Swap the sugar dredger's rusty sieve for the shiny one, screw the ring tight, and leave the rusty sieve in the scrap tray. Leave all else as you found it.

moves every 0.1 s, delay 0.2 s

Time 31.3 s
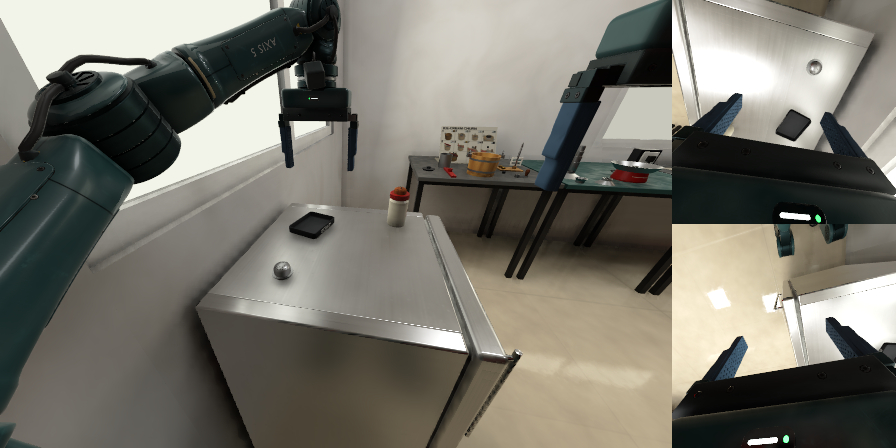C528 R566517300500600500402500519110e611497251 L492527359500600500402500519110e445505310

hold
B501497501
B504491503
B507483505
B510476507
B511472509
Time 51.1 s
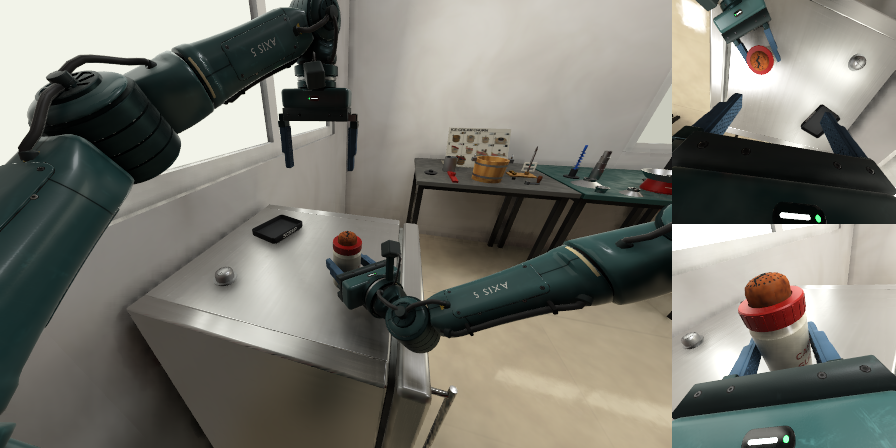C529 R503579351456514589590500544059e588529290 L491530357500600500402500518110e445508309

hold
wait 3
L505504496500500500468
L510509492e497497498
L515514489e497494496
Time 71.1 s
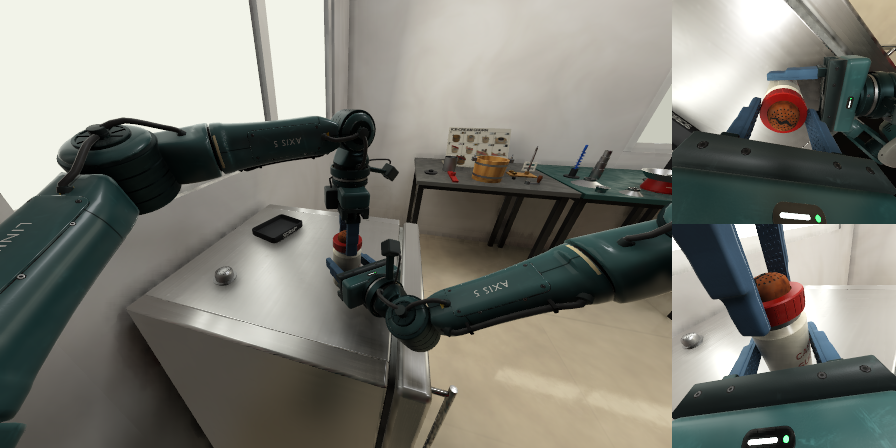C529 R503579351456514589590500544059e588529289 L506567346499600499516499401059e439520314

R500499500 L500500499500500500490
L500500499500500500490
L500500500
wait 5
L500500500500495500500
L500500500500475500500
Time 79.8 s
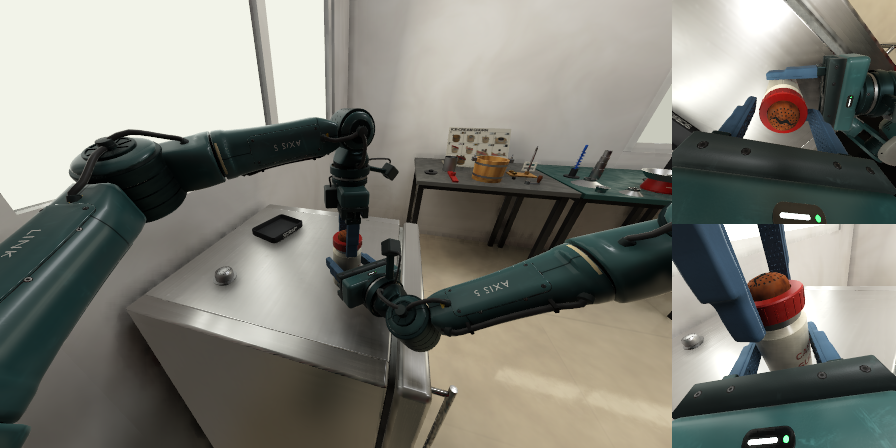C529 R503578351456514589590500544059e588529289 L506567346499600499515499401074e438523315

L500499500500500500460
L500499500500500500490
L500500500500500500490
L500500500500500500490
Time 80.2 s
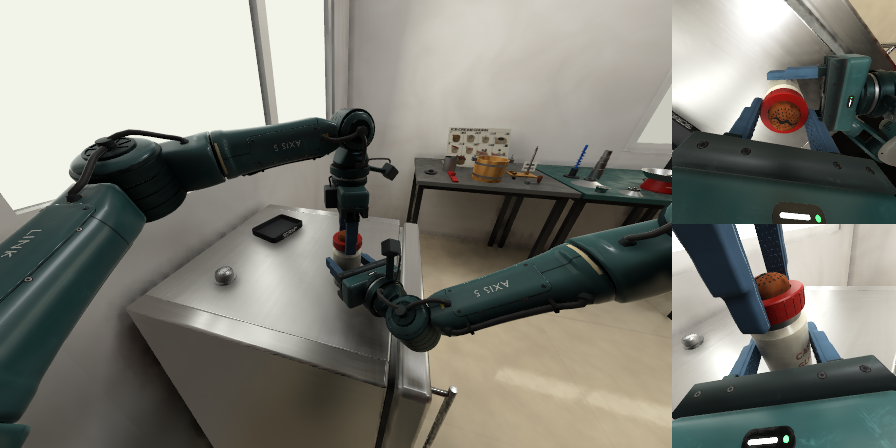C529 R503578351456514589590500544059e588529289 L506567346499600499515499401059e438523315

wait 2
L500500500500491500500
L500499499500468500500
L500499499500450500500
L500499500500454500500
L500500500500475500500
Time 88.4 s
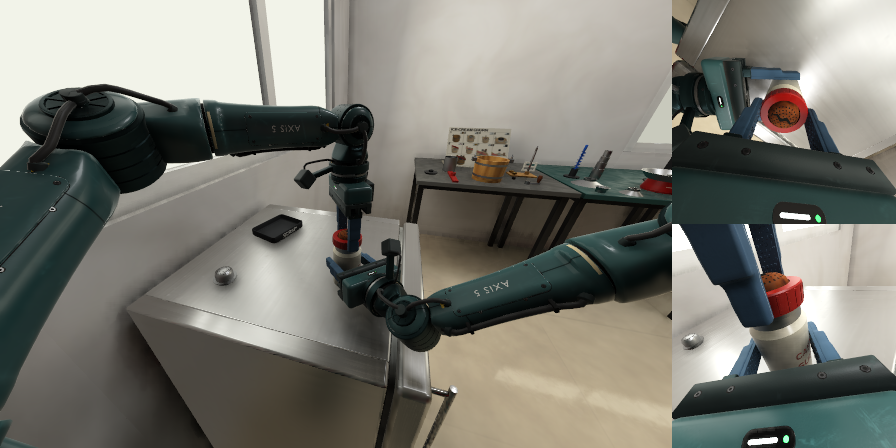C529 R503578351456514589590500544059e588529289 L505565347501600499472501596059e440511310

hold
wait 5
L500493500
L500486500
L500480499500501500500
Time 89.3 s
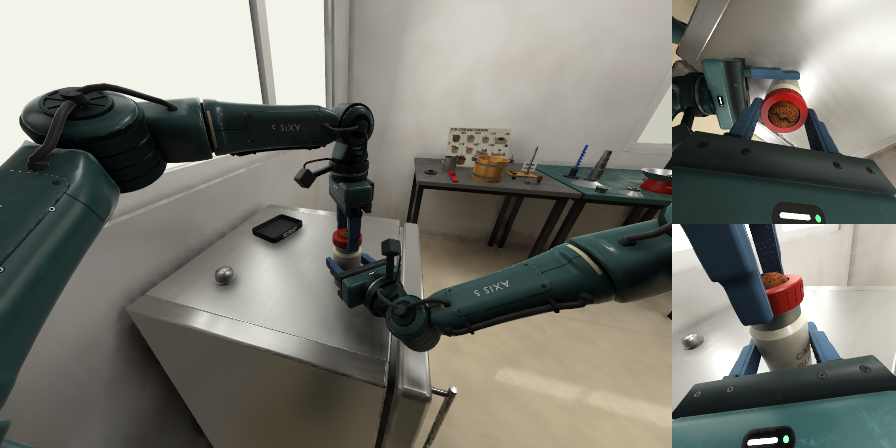C529 R503578351456514589590500544059e588529289 L505564347501600499472501596059e440511310

L499477500501502500500
L497481501501506500500
L495488501501510500500
L492495503501514501500
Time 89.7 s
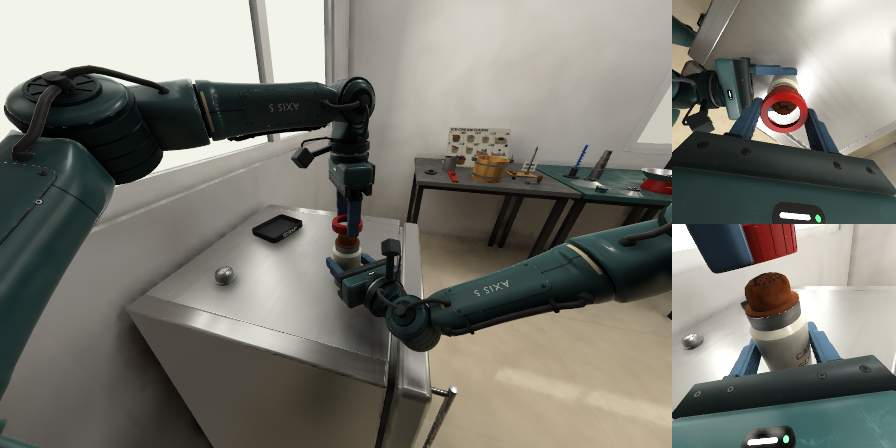C529 R503578351456514589590500544059e588529289 L505555347501600500477501597059e440508308

L489499505500516501500
L486501506500516500500
L483501506500516500500
L481501506500517500500
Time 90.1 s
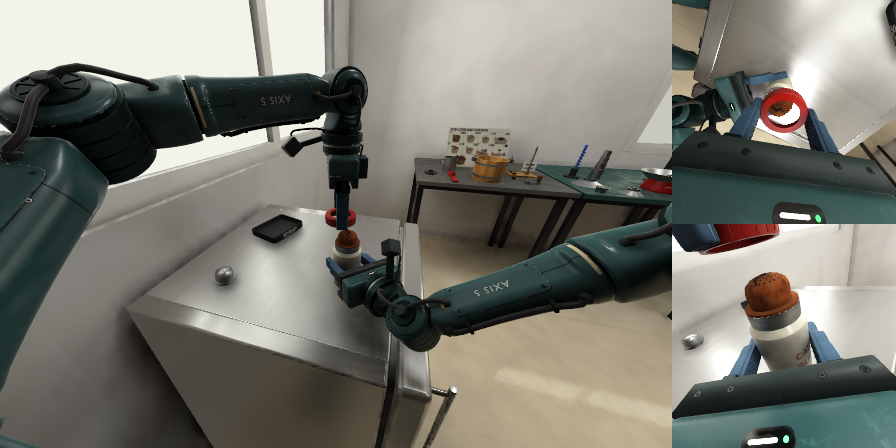C529 R503578351456514589590500544059e588529289 L500554349500600500499500600059e437509309

L480500507500517500500
L480500508500516500500
L480500508500516500500
L481501507500517500500
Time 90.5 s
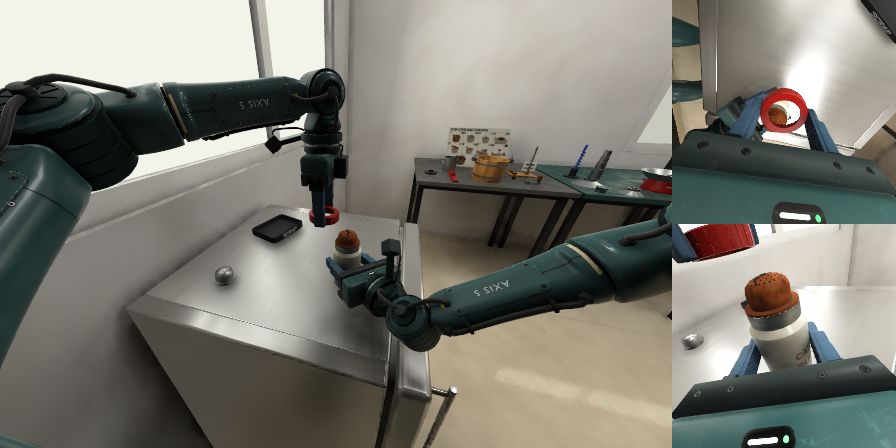C529 R503578351456514589590500544059e588529289 L491554352501600500525500597059e431511309

L484501507500517500500
L487501506500516501500
L488502504500516501500
L489505503500517500500
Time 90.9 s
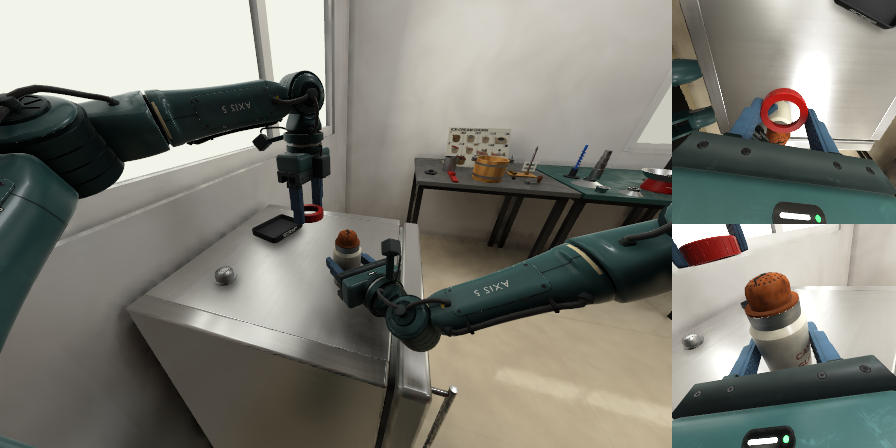C529 R503578351456514589590500544059e588529289 L484554355500600500549500587059e426513309

L489508504500517500500
L490510504500516500500
L491512504500516500500
L491515504500517500500
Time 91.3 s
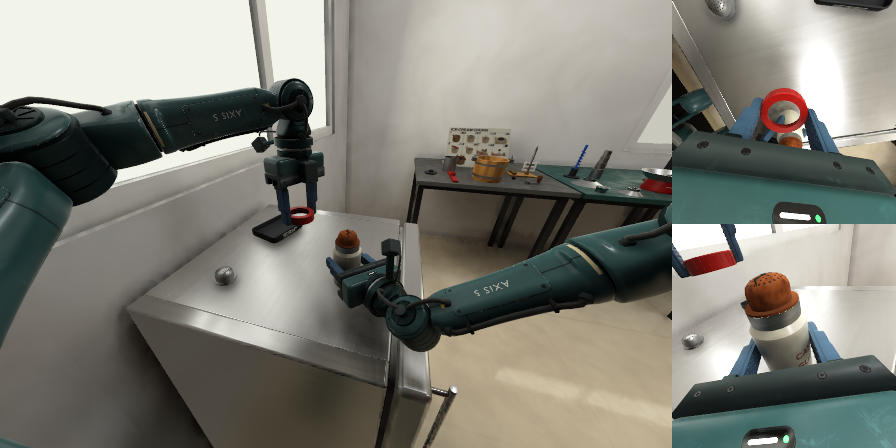C529 R503578351456514589590500544059e588529289 L479558357500600500570500572059e422516309

L492517503500517500500
L493518502501516500500
L494520502500516500500
L496520502500517500500
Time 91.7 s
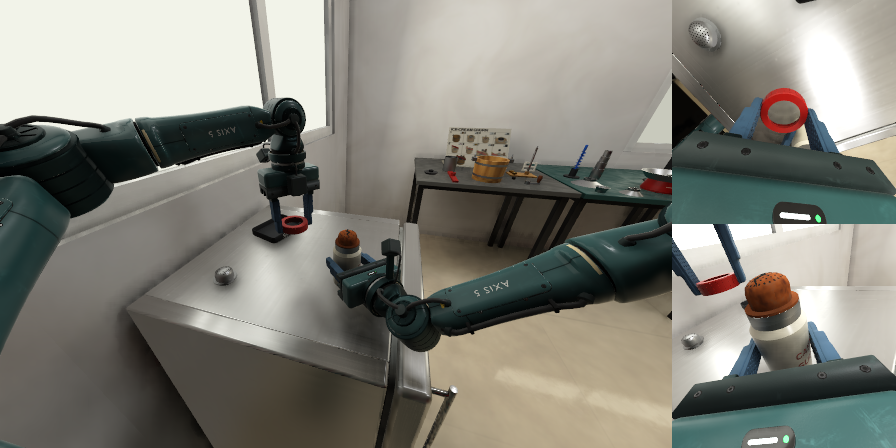C529 R503578351456514589590500544059e588529289 L476565358500600500586500551059e419520310

L497519501500517499500
L498519500500516500500
L500521499500516500500
L500524499500516500500e497508501
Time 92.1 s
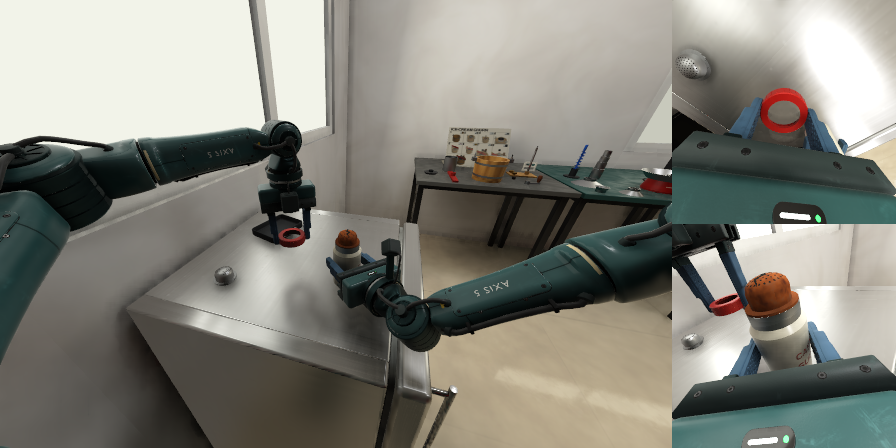C529 R503578351456514589590500544059e588529289 L474574359500600500596500527059e416525311

L499525499500516500500
L500522499500514500500
L500519499500511500500
L500514500501508500500
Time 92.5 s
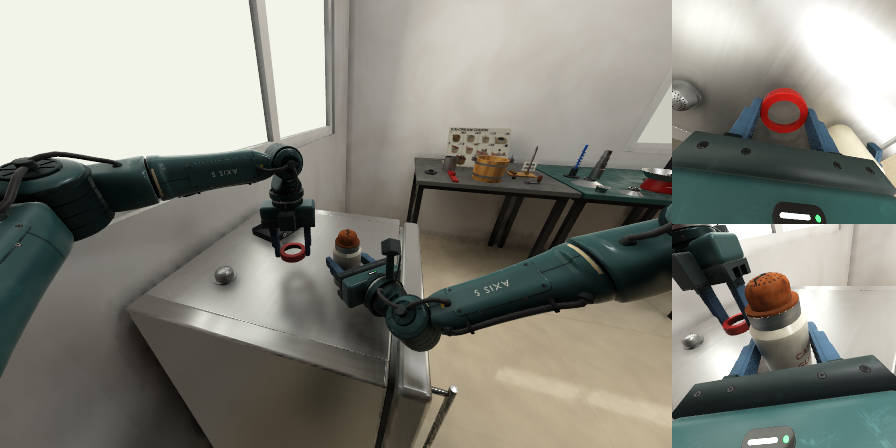C529 R503578351456514589590500544059e588528289 L475584358500600499600500504059e415529311

L500510501500506500500
L500505500500504500500
hold
hold
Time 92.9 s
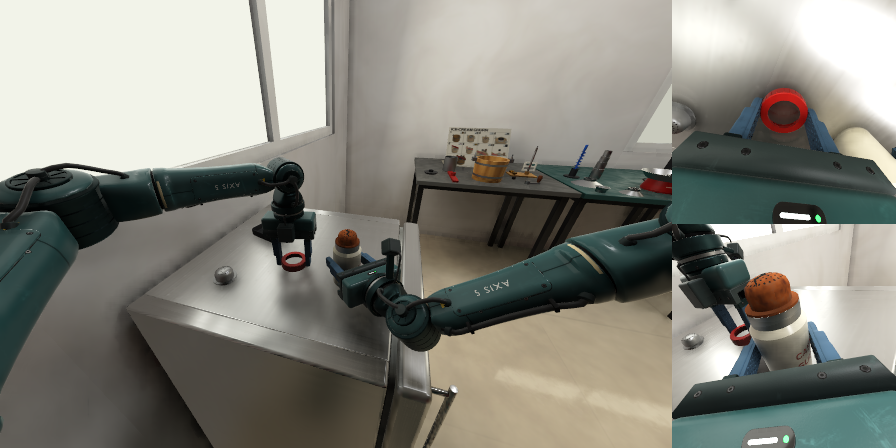C529 R503578351456514589590500544059e588528289 L475589358500600500600500493059e415531312

hold
L500500500
L500501500
L501502500
L500503500
L500502500
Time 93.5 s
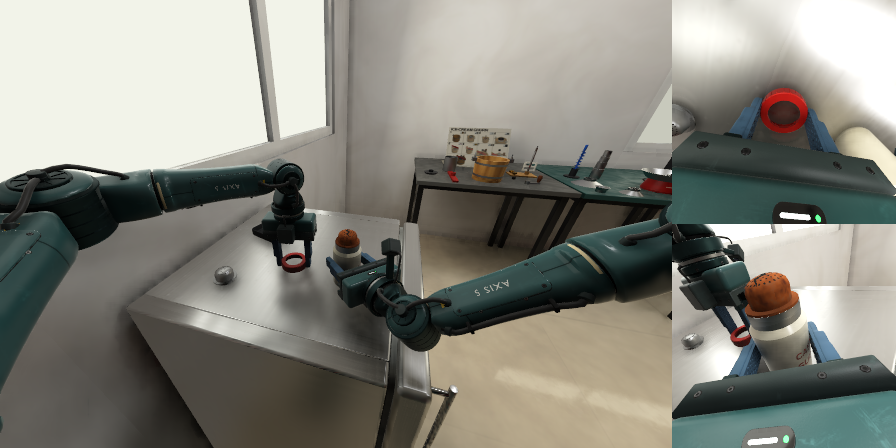C529 R503578351456514589590500544059e588528289 L475589358500600500600500493059e415532312

L500502500
hold
L500502500
L500502500
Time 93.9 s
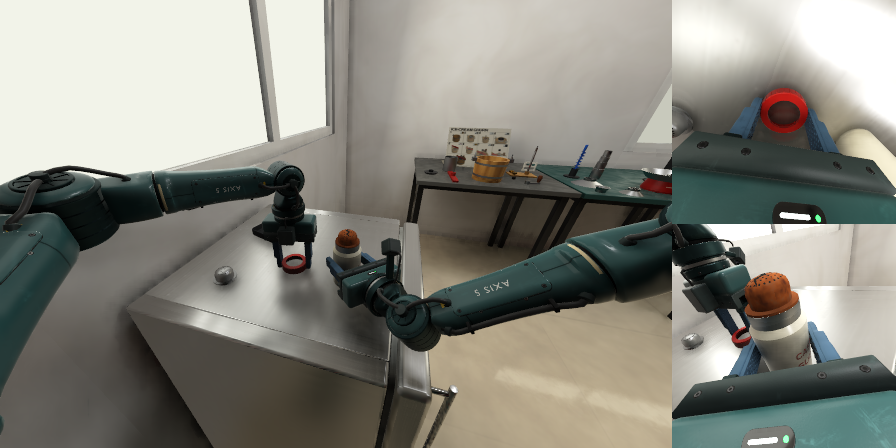C529 R503578351456514589590500544059e588528289 L475590358500600500600500493059e415532312

L500502500
L500502500
hold
L500500500
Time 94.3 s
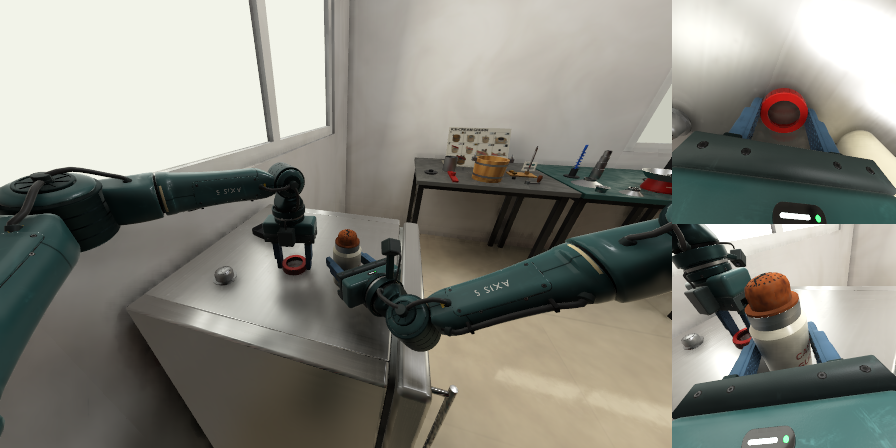C529 R503578351456514589590500544059e588528289 L475591358500600500600500493059e415532312

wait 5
L500500500500500500514
L500500500500500500511
hold
hold
hold
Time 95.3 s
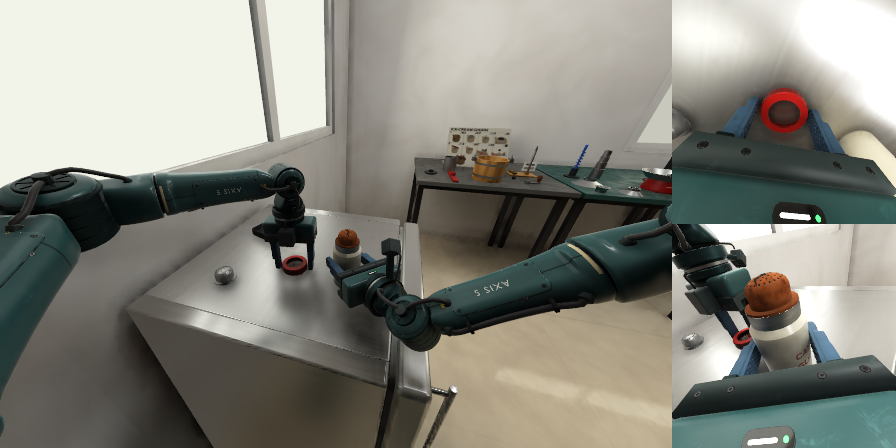C529 R503578351456514589590500544059e588528289 L475591358500600500600500493070e415532312

hold
L500493500
L500486500
L500478501
L500474501
L501471500501500500500
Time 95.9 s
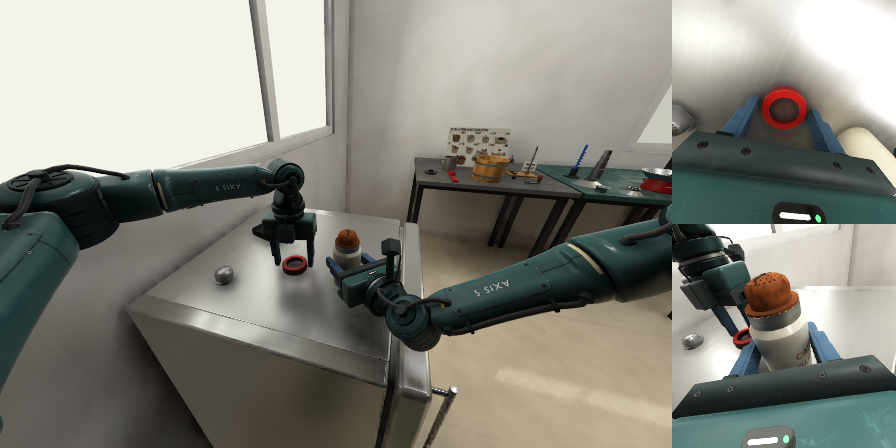C529 R503578351456514589590500544059e588528289 L475587358500600500600500493070e415530311

L502471500502500500500
L502469500503500500500
L502469499503500500500
L504470499503500499500
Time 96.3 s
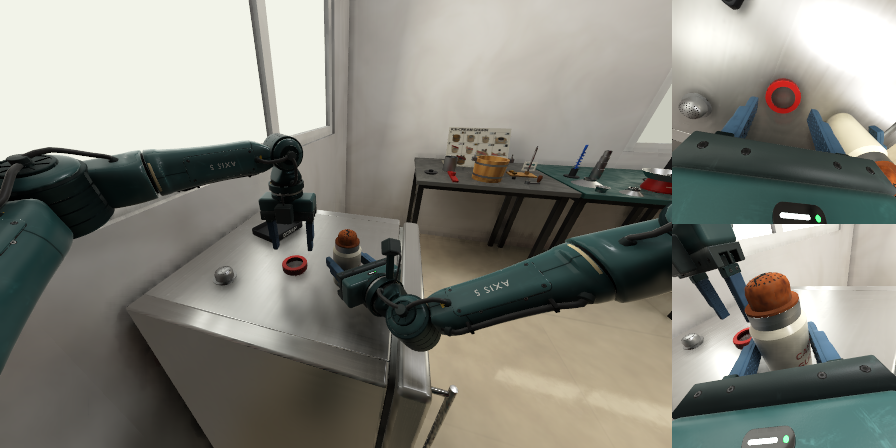C529 R503578351456514589590500544059e588528289 L475574359500600502600500493070e416525310

L507473498503500499500
L508477497504500500500
L510480496504500500500
L515483494504500500500
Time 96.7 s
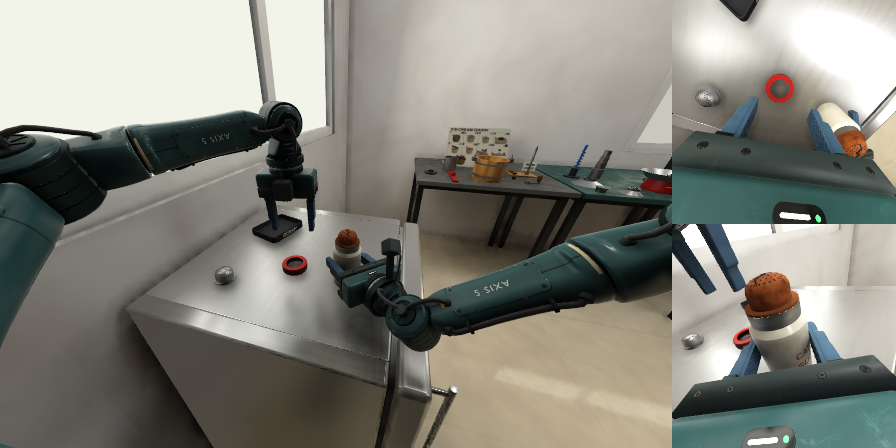C529 R503578351456514589590500544059e588528289 L477561358501600507600499493070e418520309

L521485492504500500500
L525486490505500500500
L526488489505500500500e514487498
L527494490504500499500
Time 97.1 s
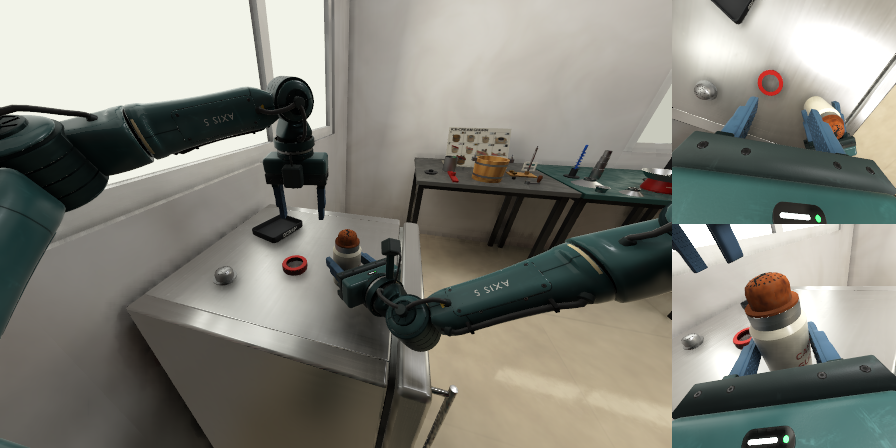C529 R503578351456514589590500544059e588528289 L485554355501599514600500493070e422515309

L528499490504500499500
L529505489503500500500
L529508489503500500500
L523510492503500499500
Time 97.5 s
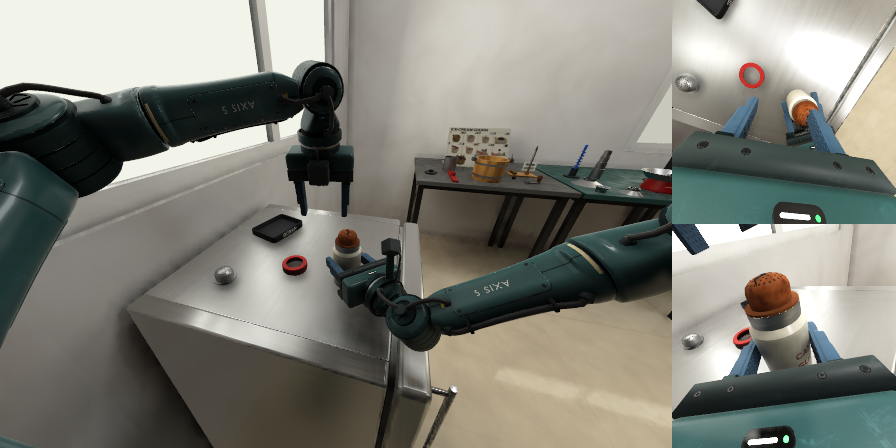C529 R503578351456514589590500544059e588528289 L497552350501598520600500494070e430512309

L514513495502500499500
L506517497
L502519499
L500516500
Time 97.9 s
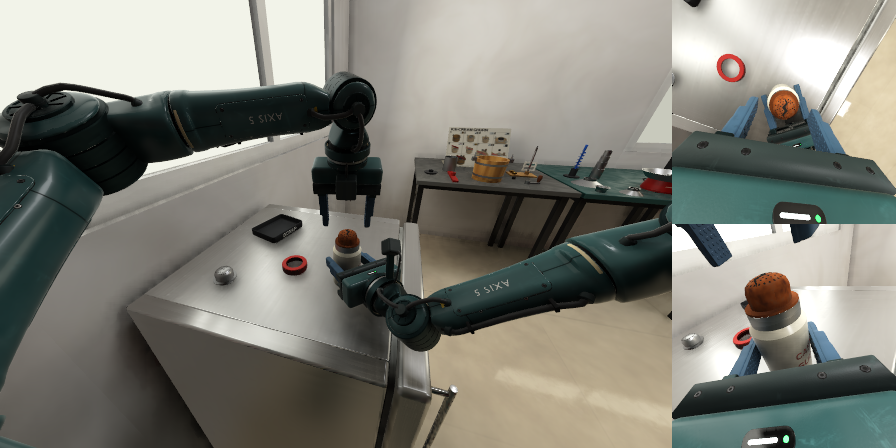C529 R503578351456514589590500544059e588528289 L506557347502597524600500494070e434513311

L500513500
L500507500
hold
hold
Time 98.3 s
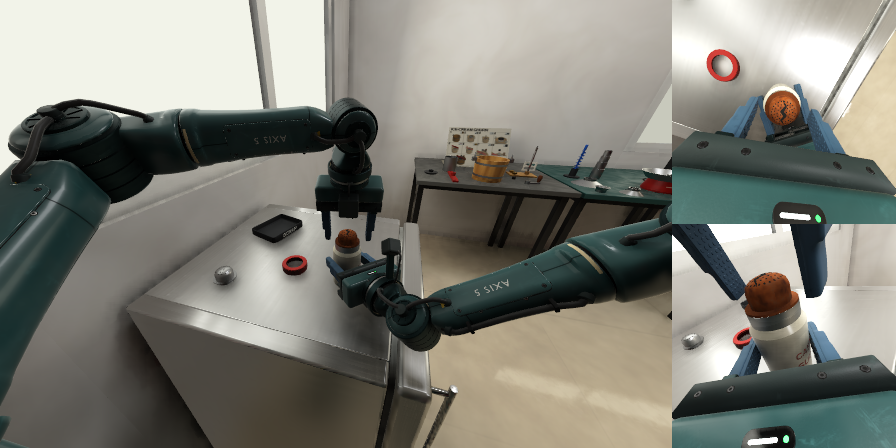C529 R503578351456514589590500544059e588528289 L506564347502597524600499494070e433516312

L499501499500500500493
L499503499
L499502499500500500493
L500501500500500500493
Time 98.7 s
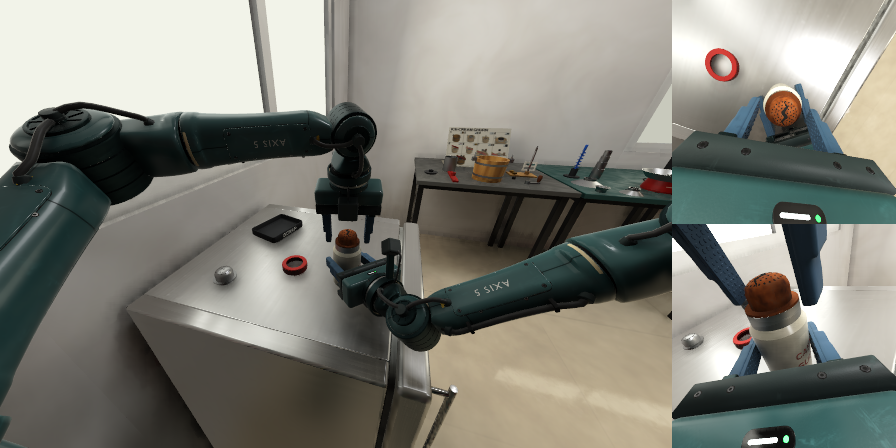C529 R503578351456514589590500544059e588528289 L506564347502597524600499494063e433516312

L500500500500500500493
L500500500500500500493
L500500500500500500493
hold
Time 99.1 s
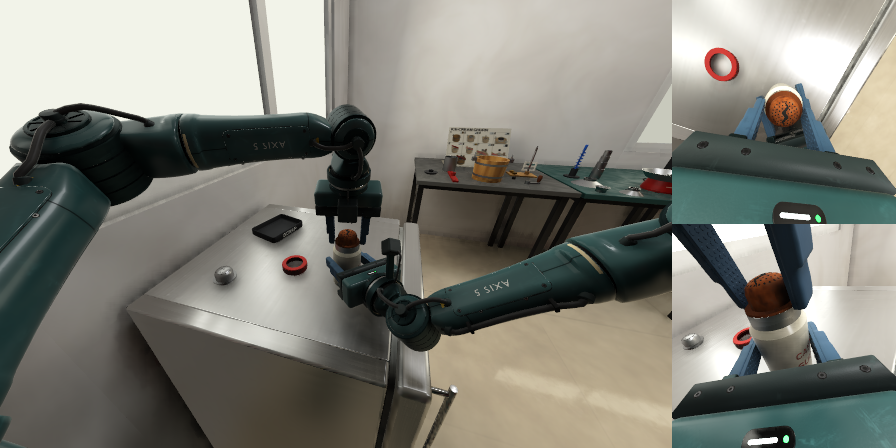C529 R503578351456514589590500544059e588528289 L506565347502597524600499494050e432516312

hold
L500500500500500500493
L500500500500500500504
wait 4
L500500500500500500514
L500500500500500500506
hold
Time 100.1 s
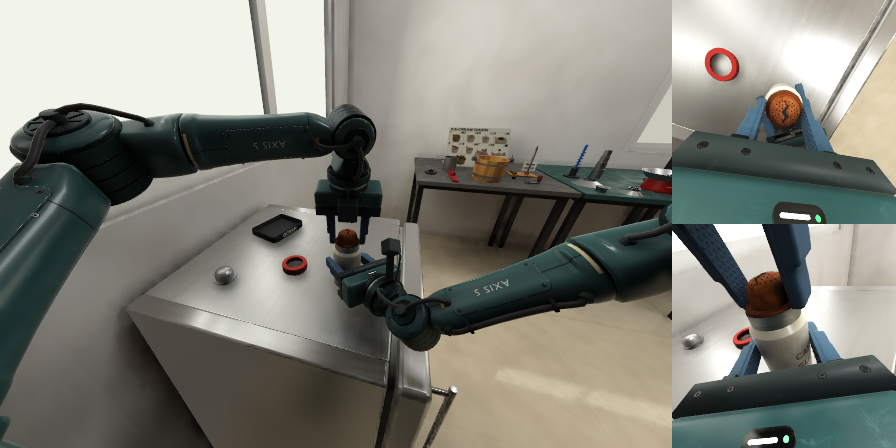C529 R503578351456514589590500544059e588528289 L506565347502597524600499494053e433516312

hold
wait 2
L500499500
L500498500
L500498500
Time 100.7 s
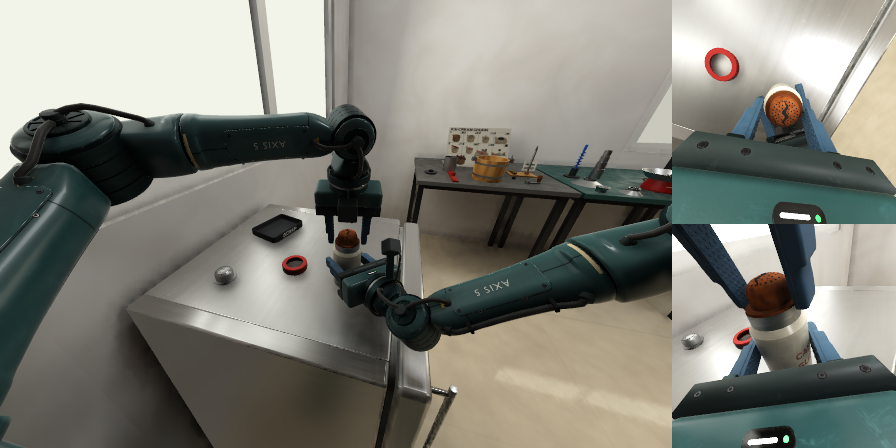C529 R503578351456514589590500544059e588528289 L506565347502597524600499494055e433516312

hold
L500499499
hold
hold
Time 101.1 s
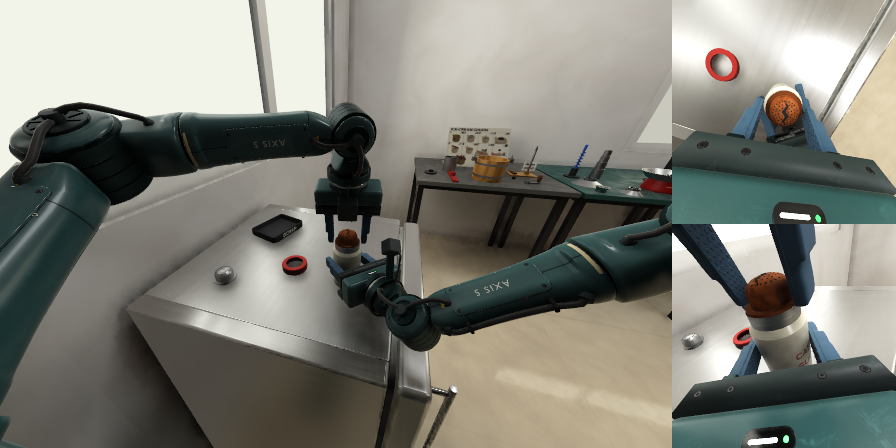C529 R503578351456514589590500544059e588528289 L506564347502597524600499494055e433516312

L500500500500500500493
hold
L500500500500500500493
hold
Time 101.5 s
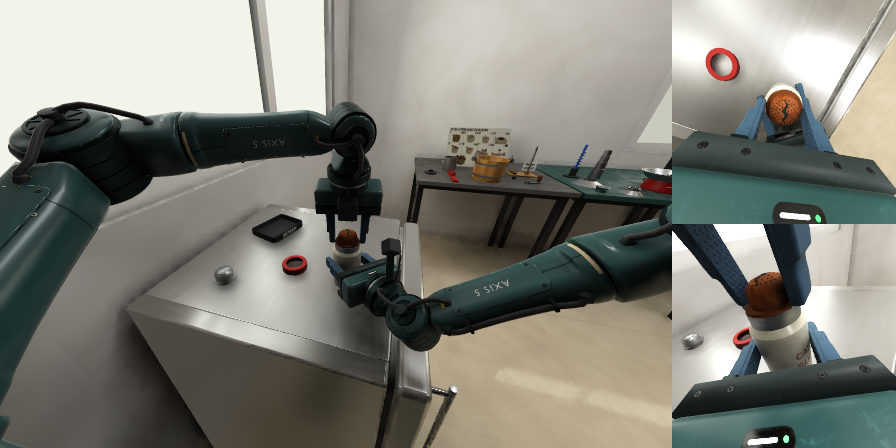C529 R503578351456514589590500544059e588528289 L506564347502597524600499494048e433516312

L500500500500500500493
hold
L500500500500500500493
hold
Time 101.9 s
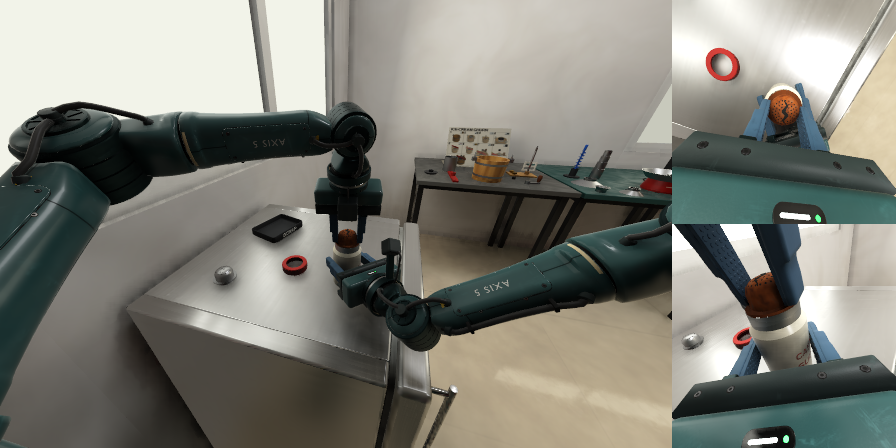C529 R503578351456514589590500544059e588528289 L506564347502597524600499494038e433516312

hold
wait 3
L500494500
L499487500
L498479501
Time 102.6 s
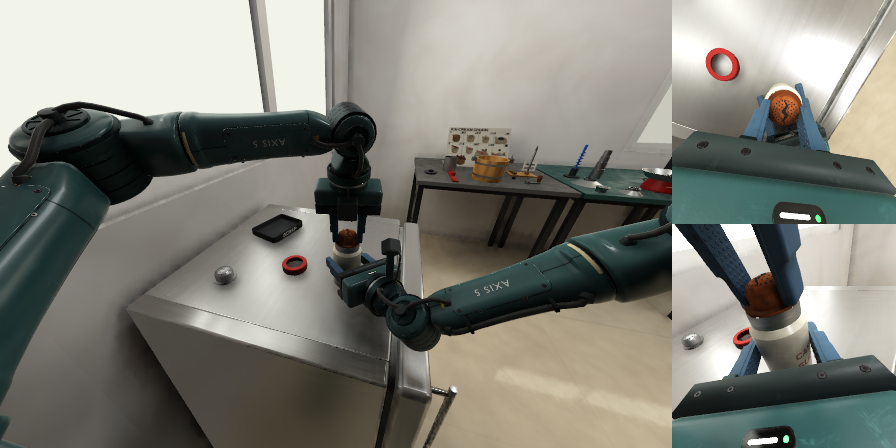C529 R503578351456514589590500544059e588528289 L506563347502597524600499494037e433515311

L497475504
L493483507
L489494510
L485500515
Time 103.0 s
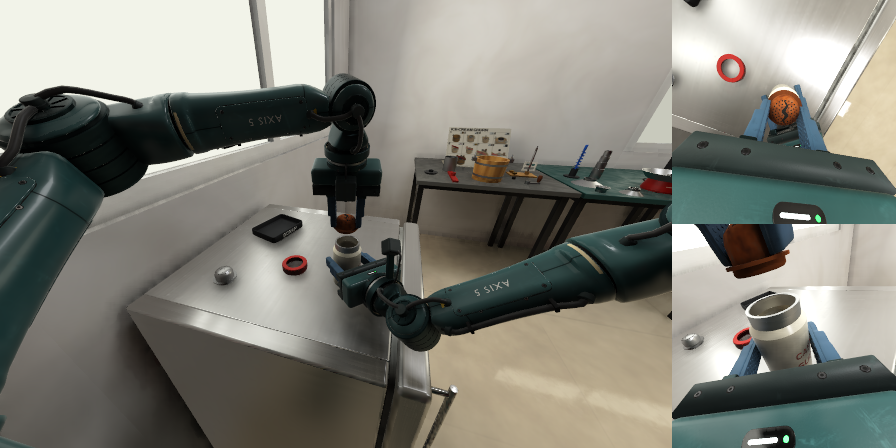C529 R503578351456514589590500544059e588528289 L504554348502597524600499494037e433512310

L482502519
L480503521
L479504523
L479504523
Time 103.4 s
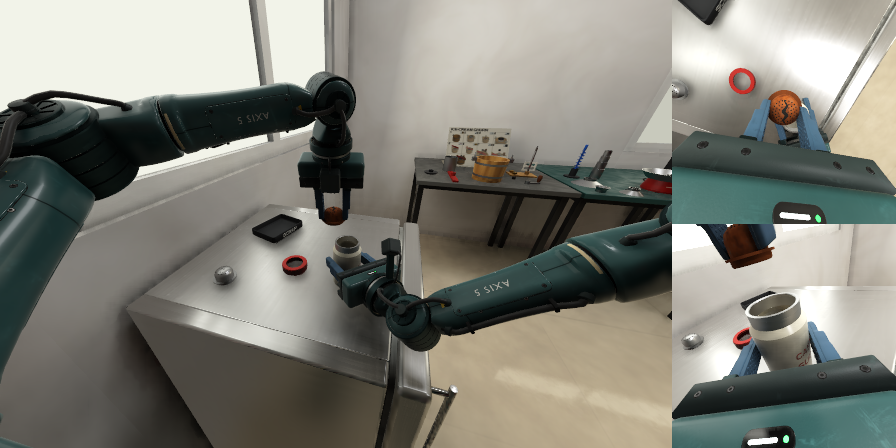C529 R503578351456514589590500544059e588528289 L496555356502597523600499494037e428515310

L479504522
L480504521
L482504520e496502500
L481505520
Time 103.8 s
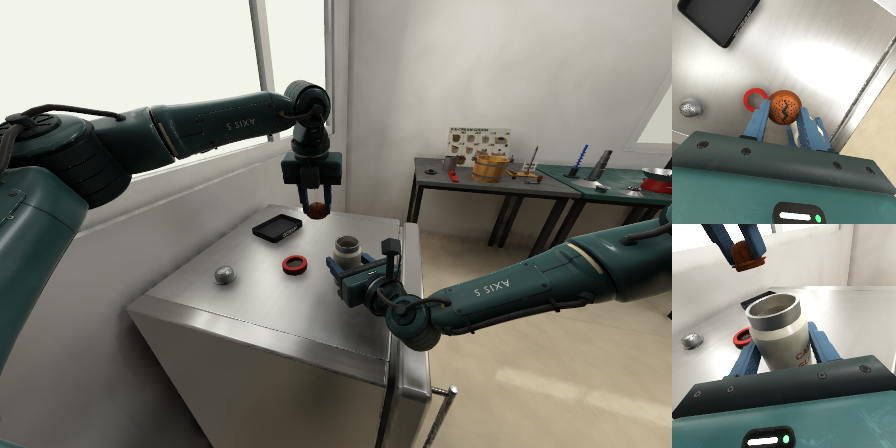C529 R503578351456514589590500544059e588528289 L487557366502597523600499494037e425518311

L480506520501500500500
L479507521
L480506521
L480507521
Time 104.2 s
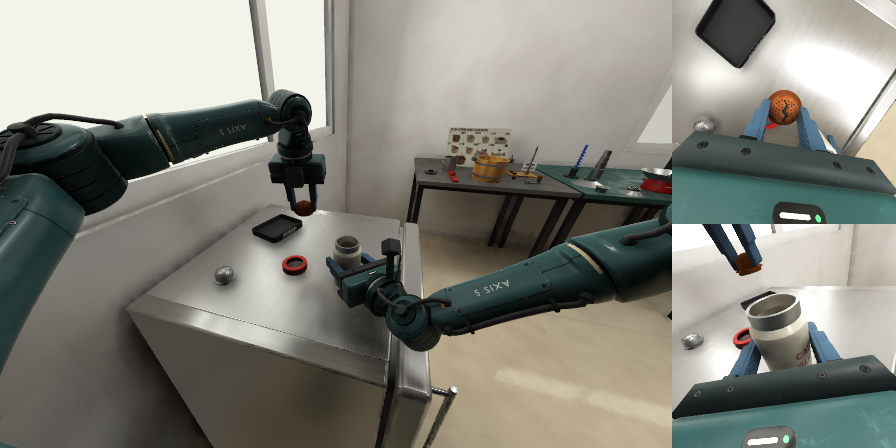C529 R503578351456514589590500544059e588528289 L478559375502597524600500494037e423520311

L479509521
L479509521
L480509520
L482509519
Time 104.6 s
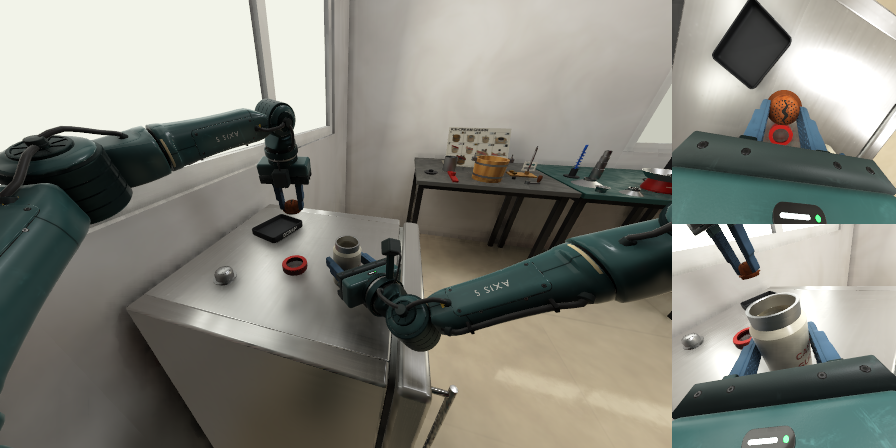C529 R503578351456514589590500544059e588528289 L469563385502597524600499494037e423523312

L483510518
L484512517
L484513516
L485514515
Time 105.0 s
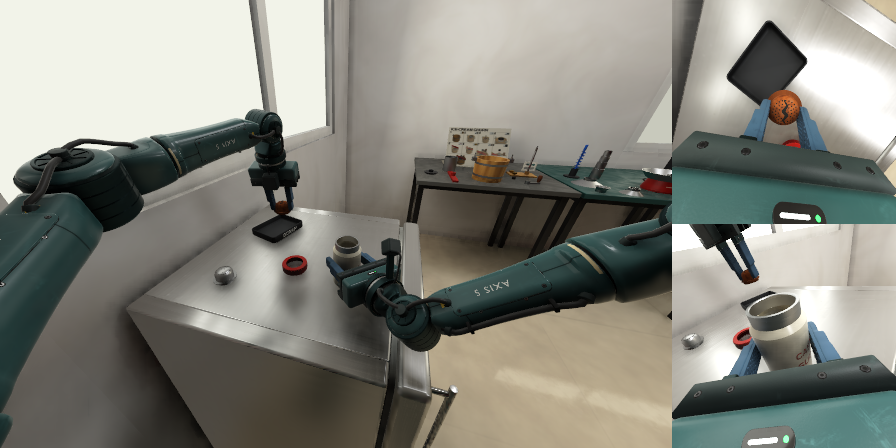C529 R503578351456514589590500544059e588528289 L461568393502597524600499494037e425527314

L487514513
L489516511
L491517510
L493518508
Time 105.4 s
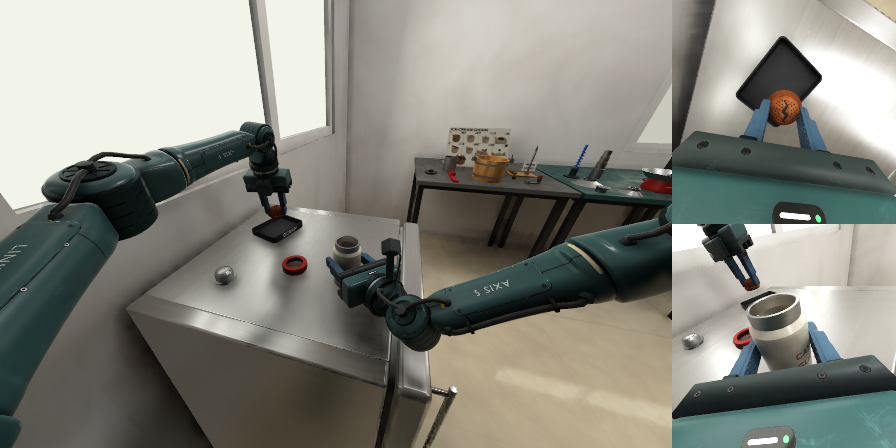C529 R503578351456514589590500544059e588528289 L455574399502597524600499494037e427531316

L495518506
L497515504
L498511502
L499505501
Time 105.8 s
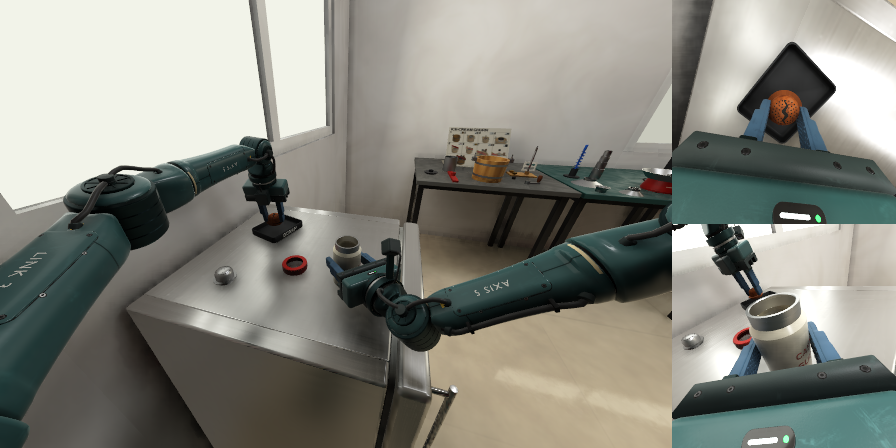C529 R503578351456514589590500544059e588528289 L453582402502597524600500493037e429535317

L499501501
hold
hold
hold
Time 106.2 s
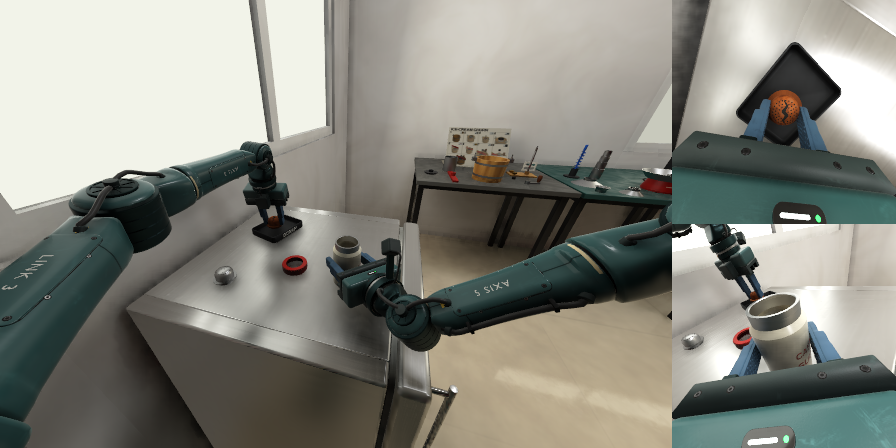C529 R503578351456514589590500544059e588528289 L452584402502597524600500494037e429536317

L500501499
L500502499
L499503500
L499503500
L500503500
L500503499
